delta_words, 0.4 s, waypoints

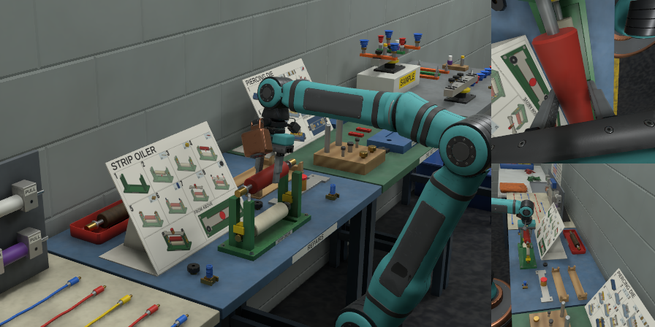R 60 736 1937, -11 98 -18, 84 0 -54, 43. Base. Camera 1724, 0 34 94, 100 0 0

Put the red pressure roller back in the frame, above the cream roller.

R right 1 down 40 tipaway 0 close 10
